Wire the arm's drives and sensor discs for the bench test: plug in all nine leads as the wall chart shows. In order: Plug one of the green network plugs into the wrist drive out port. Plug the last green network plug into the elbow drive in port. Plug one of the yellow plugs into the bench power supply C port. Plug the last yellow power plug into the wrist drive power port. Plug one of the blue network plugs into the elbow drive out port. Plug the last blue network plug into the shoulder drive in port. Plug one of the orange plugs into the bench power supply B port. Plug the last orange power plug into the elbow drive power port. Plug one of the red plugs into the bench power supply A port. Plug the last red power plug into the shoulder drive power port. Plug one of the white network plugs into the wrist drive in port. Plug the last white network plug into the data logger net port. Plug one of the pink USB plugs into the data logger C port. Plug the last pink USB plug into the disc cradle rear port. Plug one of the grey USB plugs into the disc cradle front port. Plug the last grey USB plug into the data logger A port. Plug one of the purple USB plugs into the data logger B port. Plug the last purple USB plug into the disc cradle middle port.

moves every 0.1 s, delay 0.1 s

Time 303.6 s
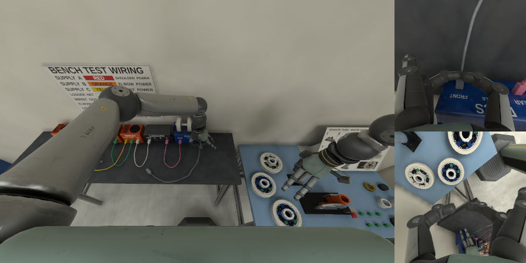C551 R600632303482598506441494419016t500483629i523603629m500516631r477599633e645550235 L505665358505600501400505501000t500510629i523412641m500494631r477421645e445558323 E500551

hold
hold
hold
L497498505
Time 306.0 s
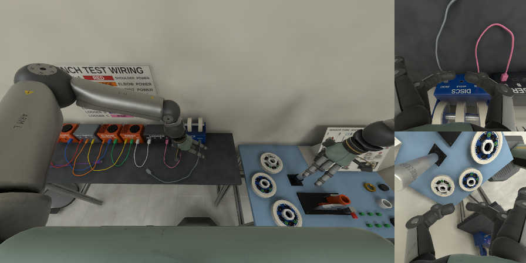C551 R627632314483598506435494425019t500481629i523603629m500518631r477599633e646550237 L483647338511598516404506526016t500517628i523399630m500484630r477397628e414541319 E500551

L447491478499513500500e448491472
L447492478499513500500e449494467
L447491478500513501500r500499499e449495462
L448491478500513501500e451497457
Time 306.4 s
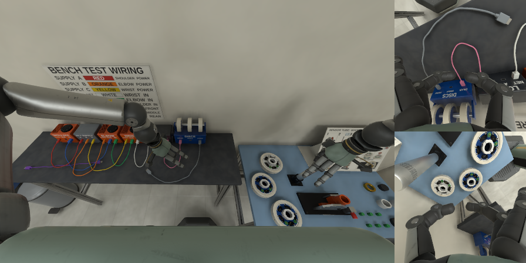C551 R628632314483598507435494425019t500481629i523603629m500518631r477599633e646550237 L461644329514598513411506545016t500517629i523398629m500484630r477399631e390538306 E500551

L448491477499513500500e452505450
L448491477499513500500e454512444
L447490478500512501500
L447491478500513501500
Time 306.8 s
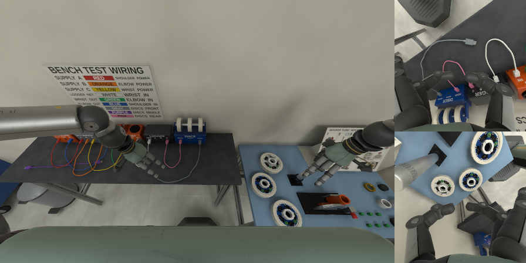C551 R628632314483598507435494425019t500481629i523603629m500518631r477599633e646550237 L439640319516598510421506561016t500517629i523398629m500484630r477399631e369540284 E500551

L448491478499513501500
L449491478499513501500
L450491479500512500500
L453492480500511500500
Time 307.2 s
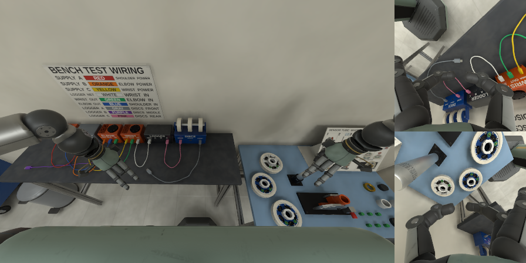C551 R628632315483598507435494425019t500481629i523603629m500518631r477599633e646550237 L417636310518598507435506576016t500517629i523398629m500484630r477399631e357546257 E500551

L463494484500509501500
L476495490500506501500
L488497495499503501500
hold
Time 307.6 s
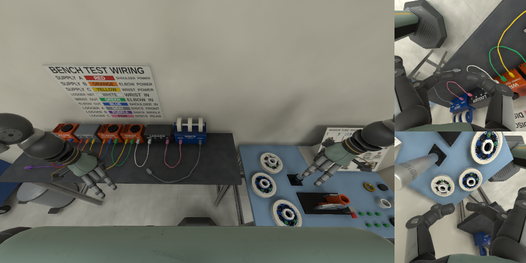C551 R628632315483598507435494425019t500481629i523603629m500518631r477599633e646550238 L403634305519598505444506583016t500517629i523398629m500484630r477399631e354553240 E500551

R500500499
hold
hold
hold
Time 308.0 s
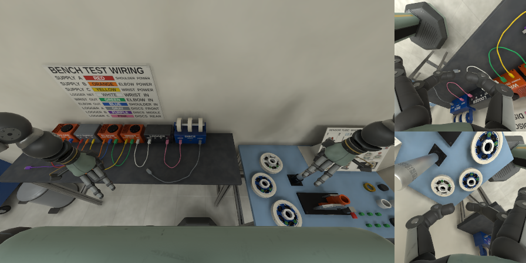C551 R628632315483598507435494425019t500481629i523603629m500518631r477599633e646550238 L403634305518598505444506583016t500517629i523398629m500484630r477399631e354553239 E500551

hold
R500499499 L501500500
hold
hold
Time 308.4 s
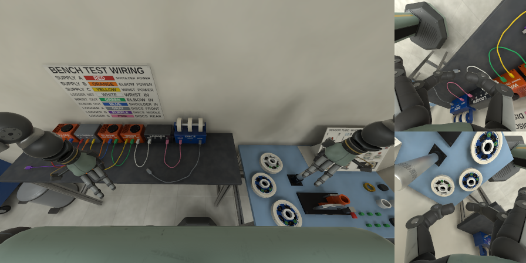C551 R628632315483598507435494425019t500481629i523603629m500518631r477599633e646550238 L403634305518598505444506583016t500517629i523398629m500484630r477399631e354552240 E500551

hold
B500501500
B500505500
R500499499 B500511500
B500518500
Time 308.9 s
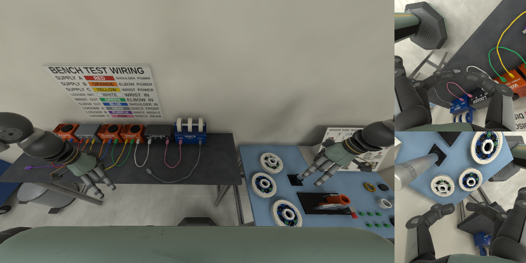C551 R628632315483598507435494425019t500481629i523603629m500518631r477599633e646550238 L403634305518598505444506583016t500517629i523398629m500484630r477399631e354552240 E500551

B500524500
B500530500
B500535500
B500540500
